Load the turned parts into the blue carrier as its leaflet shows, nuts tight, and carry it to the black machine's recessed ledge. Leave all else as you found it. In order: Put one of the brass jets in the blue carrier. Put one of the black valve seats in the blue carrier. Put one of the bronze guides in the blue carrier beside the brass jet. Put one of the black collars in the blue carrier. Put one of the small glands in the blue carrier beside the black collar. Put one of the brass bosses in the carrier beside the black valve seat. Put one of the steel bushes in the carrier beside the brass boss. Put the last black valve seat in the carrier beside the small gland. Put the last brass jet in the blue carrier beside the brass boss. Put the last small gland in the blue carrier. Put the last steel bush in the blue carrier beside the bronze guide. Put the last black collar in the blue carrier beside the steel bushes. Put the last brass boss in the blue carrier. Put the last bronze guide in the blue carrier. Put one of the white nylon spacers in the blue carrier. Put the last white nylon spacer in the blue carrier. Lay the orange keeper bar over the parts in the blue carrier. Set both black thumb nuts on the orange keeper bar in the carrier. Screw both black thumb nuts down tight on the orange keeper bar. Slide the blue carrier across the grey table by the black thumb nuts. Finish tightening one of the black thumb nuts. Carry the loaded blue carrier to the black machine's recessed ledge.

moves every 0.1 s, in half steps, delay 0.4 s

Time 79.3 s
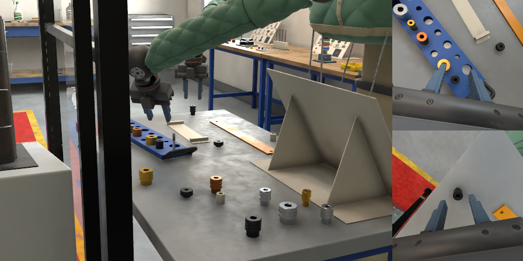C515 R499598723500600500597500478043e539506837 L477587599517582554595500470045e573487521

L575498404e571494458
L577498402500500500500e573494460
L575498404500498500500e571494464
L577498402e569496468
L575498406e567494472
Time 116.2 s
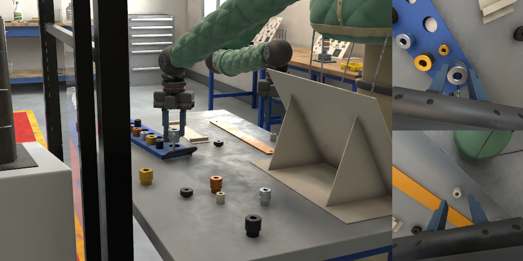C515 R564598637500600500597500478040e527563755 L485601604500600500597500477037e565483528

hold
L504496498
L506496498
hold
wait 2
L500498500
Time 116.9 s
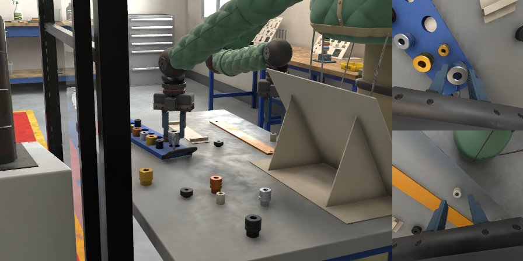C515 R564598637500600500597500478040e527563755 L486602604500600500597500477037e565484528

L500500500
L502502500
L502506500
L502510500
L502512502
L502510502
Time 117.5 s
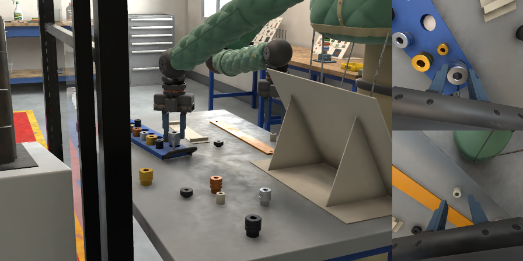C515 R564598637500600500597500478040e527563755 L486603604500600500597500477037e565484528

L502510500
hold
L502500500
hold
hold
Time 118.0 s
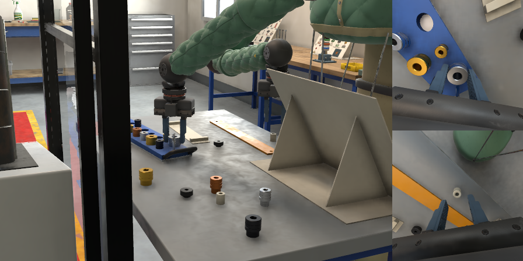C515 R564598637500600500597500478040e527563755 L486606604500600500597500477037e565486529

L502498502500500500511
hold
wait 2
L502494500
L502476500
L504452498e498472494
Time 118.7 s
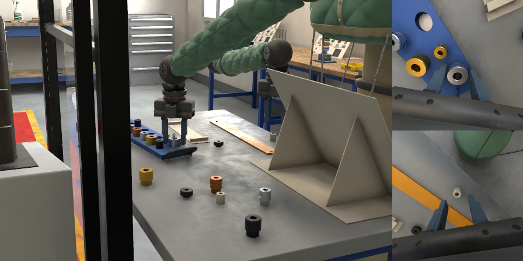C515 R564598637500600500597500478040e527563755 L486607604500600500597500477048e565487529

L510422486500500500497e507454480
L519406471
L534420443
L550448419
L559476400
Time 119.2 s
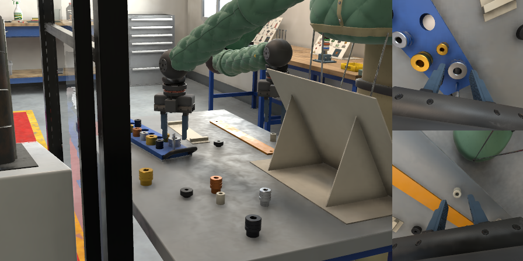C515 R564598637501600500597500478040e527563755 L486601603500600500597500477048e565484528

L559490398e574488442
L561498396e575486446
L561498398
L559498402
L559496402
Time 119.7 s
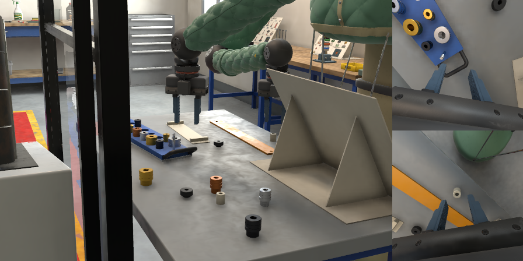C515 R565598637500600500597500478040e527563755 L496587586500600500597500477045e578473514

L559496400e577494462
L557496402e575490466
L557496402e573490470
L559498400e577494472
L559498400e575496476
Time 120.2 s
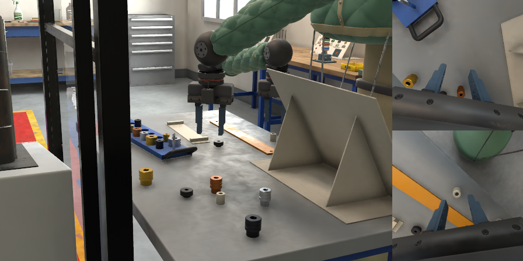C515 R565598637500600500597500478040e527563755 L512587559500600500597500477045e601469499

L559496400e577496478
L559498402e574500482
L557504404e566502486
L552524415e544510493
L540544433e522516497
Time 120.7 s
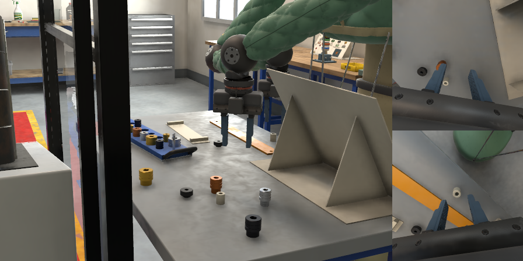C515 R565598637500600500597500478040e527562755 L527587533500600500597500477045e624466491

L525550459
L510538486
L502518502
hold
hold
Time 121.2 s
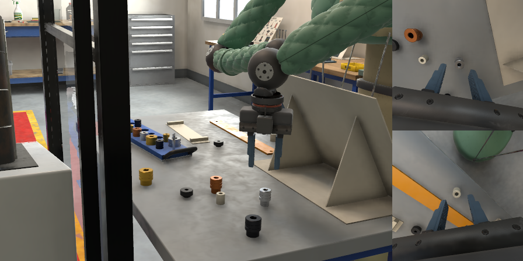C515 R565598637500600500597500478040e527562755 L540594511500600500597500477045e641466487

hold
hold
hold
hold
L498496504
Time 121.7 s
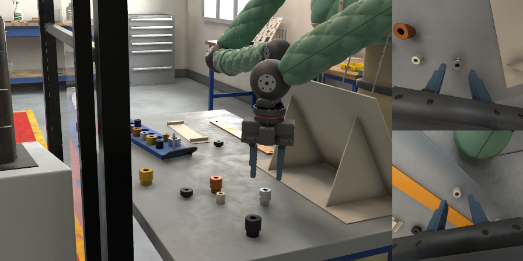C515 R565598637500600500597500478040e527563755 L540598511500600500597500477045e641468488

hold
L500496504
hold
hold
L502510502
L502526502
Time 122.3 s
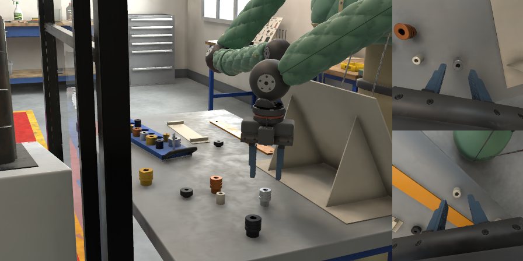C515 R565598637500600500597500478040e527563755 L540598511500600500597500477045e640468488

L502538502
L500540502
L500534502
L502524504
L502510502
L502504502
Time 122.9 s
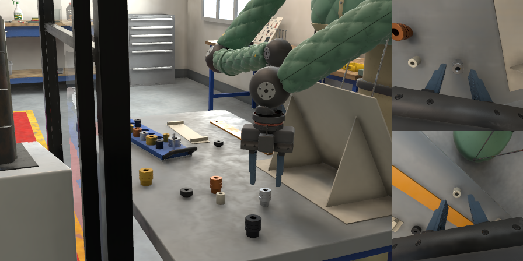C515 R565598637500600500597500478040e527563755 L540603511500600500597500477045e638471488

hold
L502498502
L502496502500500500468
hold
hold
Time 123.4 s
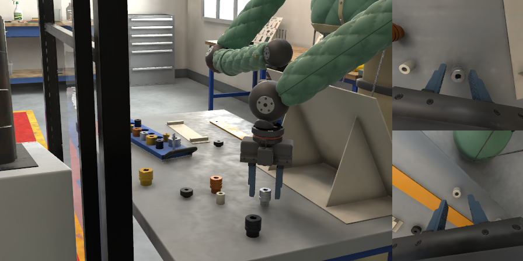C515 R565598637500600500597500478040e527563755 L540609511500600500597500477045e636474489

hold
hold
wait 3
L500494502
L500476502
L500452502e500482498
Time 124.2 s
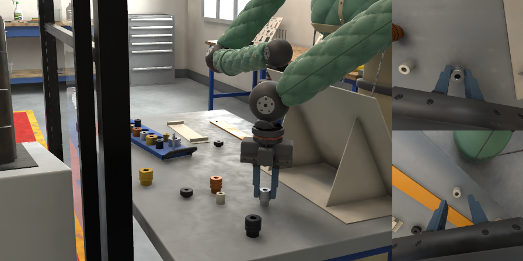C515 R565598637500600500597500478040e527563755 L540609511500600500597500477025e636474489

L500418506e516464494
L496396514e518460493
L485398534e500468498
L470410557e474476503
L454446581e438488510
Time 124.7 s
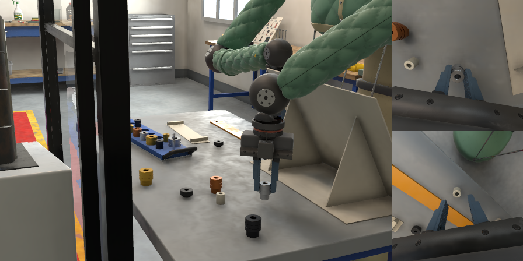C515 R564598637500600500597500478040e527562755 L540603511500600500597500477025e638472488

L445472596e416502516
L443492600e409508521
L443496604e405510525
L445496606e403512529
L445494604
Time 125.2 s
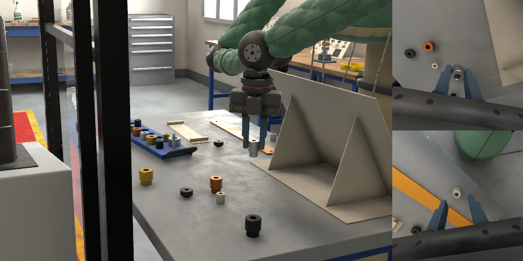C515 R565598637500600500597500478040e527563756 L533583523500600500597500477025e637463488

L445494604
L443496604
L443496602e403512545
L443496602
L445496602
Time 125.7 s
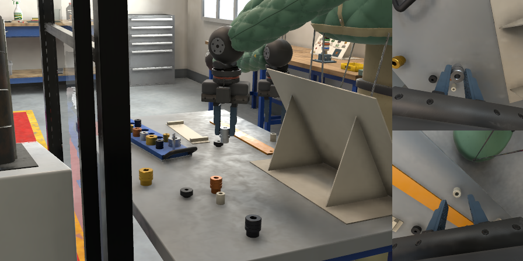C515 R565598637500600500597500478040e527563755 L517583549500600500597500477025e615465493

L445496602
L445496604e408518563
L443496604e410518567
L443496602e412516570
L443498604e414520574
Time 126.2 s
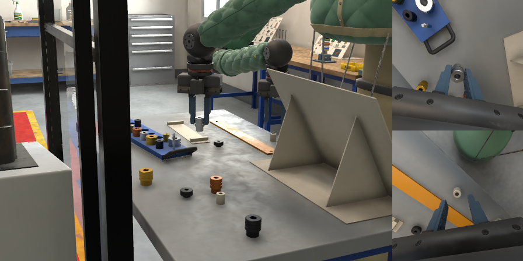C515 R564598637500600500597500478040e527563755 L502583574501600500597499477025e592468504

L443496602e420522576
L445496604
L445494602
L447498600
L445502602500500502500
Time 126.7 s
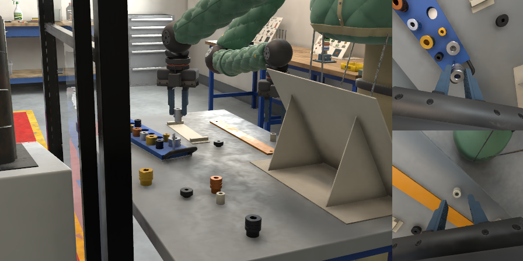C515 R565598637500600500597500478040e527563755 L487583600501600500597499477025e570471520

L447514598
L456542581
L468566559
L485570530e478554557
L496558510
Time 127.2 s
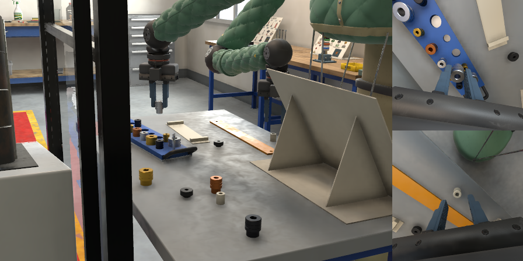C515 R564598637500600500597500478040e527563755 L472584625501600500597500477025e553476540

L502542498
L504528498
L502512498
hold
hold
